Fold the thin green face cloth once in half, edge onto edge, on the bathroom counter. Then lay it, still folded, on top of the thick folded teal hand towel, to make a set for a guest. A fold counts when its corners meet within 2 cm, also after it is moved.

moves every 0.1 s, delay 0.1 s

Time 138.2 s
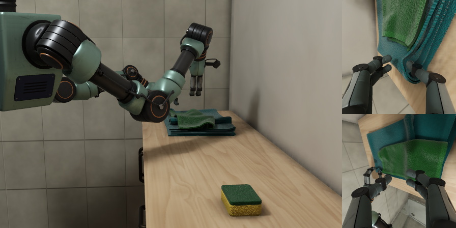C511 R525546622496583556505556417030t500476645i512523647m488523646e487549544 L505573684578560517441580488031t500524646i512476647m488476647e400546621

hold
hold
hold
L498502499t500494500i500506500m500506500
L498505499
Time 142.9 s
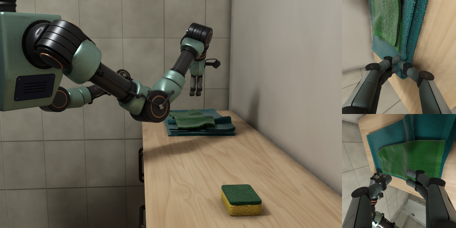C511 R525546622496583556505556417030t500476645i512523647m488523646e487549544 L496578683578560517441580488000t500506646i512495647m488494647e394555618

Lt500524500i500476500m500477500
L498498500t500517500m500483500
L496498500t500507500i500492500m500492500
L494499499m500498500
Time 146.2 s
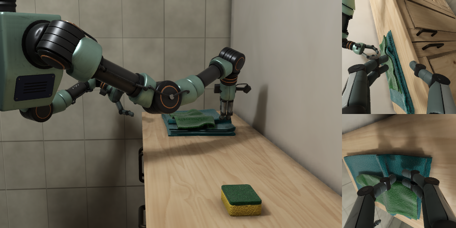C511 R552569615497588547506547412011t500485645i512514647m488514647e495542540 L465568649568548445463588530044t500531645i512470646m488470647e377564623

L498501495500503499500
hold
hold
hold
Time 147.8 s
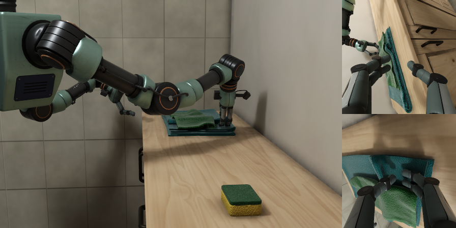C511 R552577616496589546506546412011t500485645i512514647m488514647e494543540 L467570656574550454457587525034t500526645i512475646m488475647e375564624

R499505499 L510502523501483502500t500494499i500505499m500505499
L512502523501483502500t500503501i500499501m500499501
L514503522501483502500
L514504521501483503500
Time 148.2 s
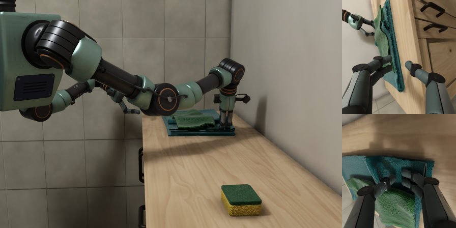C511 R552579616497589546506546412010t500485645i512513646m488513646e494544540 L472571667581552474450585515028t500522645i512477646m488478646e377564623

L516504520501482503500i500499500m500499500
Ri500502500m500502500 L518504519501483503500
L520505519501483503500
Rm500503501 L520505517500483503500
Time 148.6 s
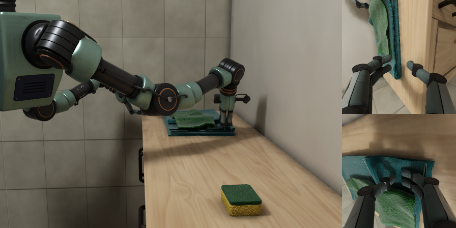C511 R552579616497589546506546412010t500485645i512513646m488513646e494544540 L480573676582556496444583502032t500525645i512476647m488476647e382562621

Ri500503501 L518505515500485503500
L516505512501487502500
L512504508501490501500
Rm500503501 L508502505500493501500
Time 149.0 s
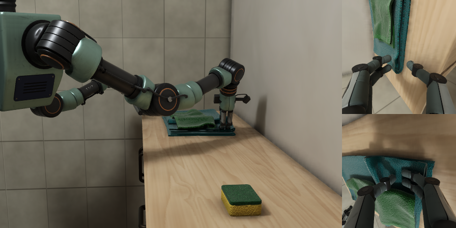C511 R552579616497589546506546412011t500485645i512513646m488513646e494544540 L488576683579559513441580490032t500525645i512476647m488476647e388559619

Ri500503502m500503502 L503500503
hold
Rm500504502
hold
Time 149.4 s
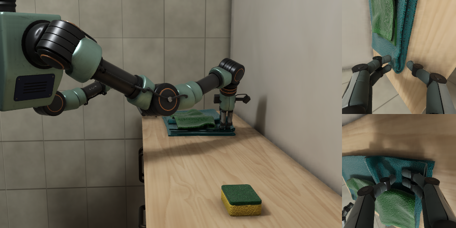C511 R552578616497589546506546412011t500485645i512514647m488514647e494544540 L489577684578560516441580488032t500525645i512476647m488476647e389558619

L500498499
Ri500503501 L502492500
L505485501
L510485502
L514487502500499501500
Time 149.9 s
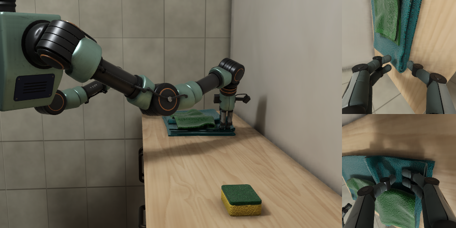C511 R552578616497589546506546412011t500485645i512514647m488514647e494544540 L491573685578560516441580488032t500525645i512476647m488476647e392555620

Rm500504501 L517492502
L519495502501500500500
L519498502
L518499501
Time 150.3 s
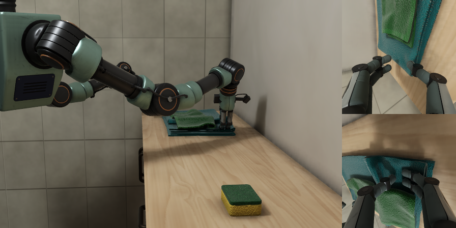C511 R552578616497589546506546412012t500485645i512514647m488514647e494544540 L499570686578560517441580488032t500525645i512476647m488476647e397548622

L516502500
Rm500503500 L512505500
L506508500
L501510500
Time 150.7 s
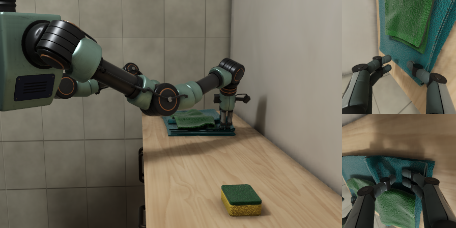C511 R552578616497589546506546412012t500485645i512514647m488514646e494544540 L506572686578560517441580488032t500525645i512476647m488476647e400542624

Ri500503500 L500509500
L499507500
L498504499
Ri500503501m500504502 L498502499
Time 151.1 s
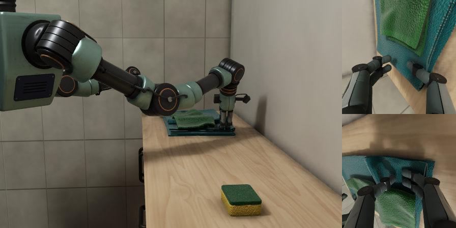C511 R552578616497589546506546412012t500485645i512514646m488514646e494544540 L506576686578560517441580488031t500524645i512476647m488476647e400542624

L499501502
L498501504
L498500507
L498501509t500503501
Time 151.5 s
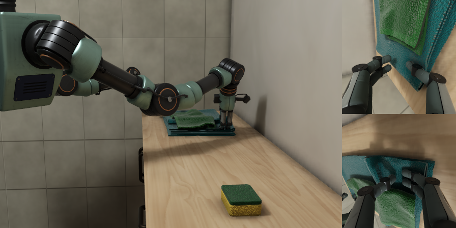C511 R552578616497589546506546412012t500485645i512514646m488514646e494544540 L506576688578560517441580488030t500523645i512476647m488476647e401540625

L498500509t500504501
Ri500503502 L497500508
L497500505t500505501
L498500502500500500500
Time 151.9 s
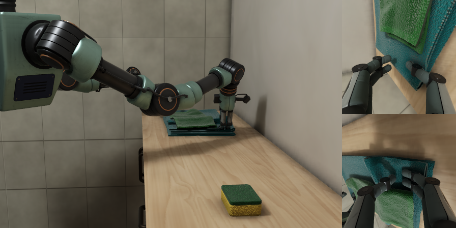C511 R552578616497589546506546412012t500485645i512514647m488514647e494544540 L506576691578560517441580488030t500523645i512476647m488476647e401535628

hold
R499501499 Lt500505502
hold
hold
L496501502500498500500t500505501
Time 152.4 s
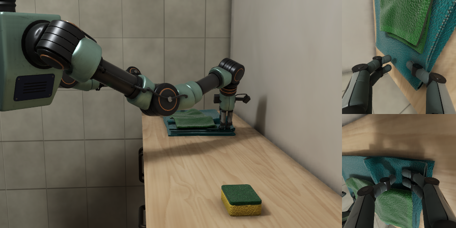C511 R552578616497589546506547412012t500485645i512514647m488514647e494544540 L506576692578560516441580488031t500524646i512476647m488476647e401534629

L496501505500495499500
Ri500503501 L496501507501494499500
L495501507501494499500
L495502507500494499500
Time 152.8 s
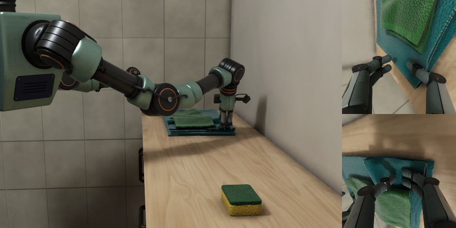C511 R552578616497589546506547412012t500485645i512514647m488514647e494544540 L505576694577559523443580483031t500525646i512476647m488476647e401536628

L496502507500494500500
L496502507501494500500t500505501
L496501507501494500500
Lt500506501
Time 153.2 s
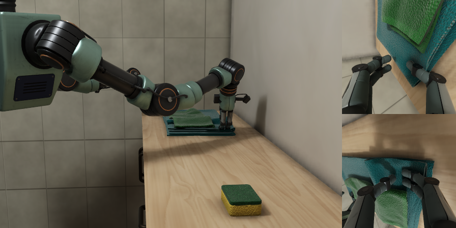C511 R552578616497588546506547412011t500485645i512514647m488514647e494544540 L505576697575559529445581479031t500525646i512476647m488476647e401537627

L497502502500499500500
Ri500503500m500504502
hold
Lt500506500
R499501497i500504501
